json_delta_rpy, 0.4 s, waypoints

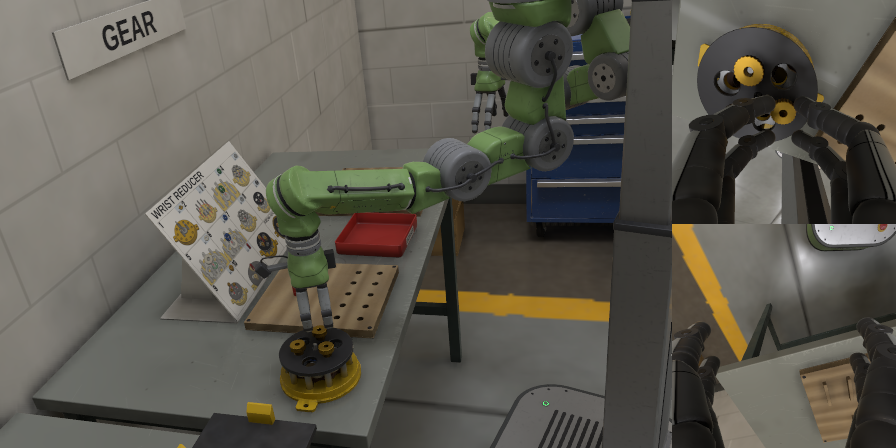R 377 -372 144, 0 0 -100, 0 100 0, 126, tips 18 -74 147, 18 74 147, -18 74 147, -18 -74 147. L 351 571 87, 0 0 -100, 63 -77 0, 16, tips 18 16 147, 18 -16 147, -18 -16 147, -18 16 147. Base. Camera -292 1336 761, 54 -72 -44, -83 -54 -14

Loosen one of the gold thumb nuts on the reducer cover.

{"right": {"position": {"x": -0.5, "y": -0.5, "z": 0.1}, "rotation": {"roll": 0.0, "pitch": -0.1, "yaw": 0.0}}, "left": {"position": {"x": -1.4, "y": 0.4, "z": -34.2}, "rotation": {"roll": 0.3, "pitch": 0.4, "yaw": 0.5}, "thumb": {"thumb_x": 0.0, "thumb_y": -0.3, "thumb_z": 0.4}, "index": {"index_x": 0.0, "index_y": 0.1, "index_z": 0.1}, "middle": {"middle_x": 0.0, "middle_y": 0.3, "middle_z": 0.1}, "ring": {"ring_x": 0.0, "ring_y": 0.3, "ring_z": 0.1}}}
